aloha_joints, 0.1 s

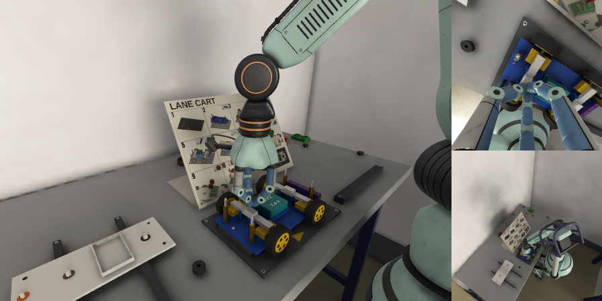R joints -36 -3 129 -9 45 131, 254 187 87, 0 0 -100, 1 -100 0, 0, tips 0 -6 145, 6 2 146, -4 3 146. Torso joints 165. Base. Camera -20 488 360, 71 -60 -37, -64 -77 0
[-0.625, -0.050, 2.255, -0.157, 0.788, 2.289, 0.00, 0.000, -0.006, 0.145, 0.006, 0.002, 0.146, -0.004, 0.003, 0.146, 0.165, 0.000, 0.000, 0.000]

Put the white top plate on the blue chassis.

[-0.626, -0.055, 2.253, -0.156, 0.797, 2.289, 0.00, 0.000, -0.005, 0.144, 0.004, 0.000, 0.144, -0.001, 0.001, 0.144, 0.165, 0.000, 0.000, 0.000]
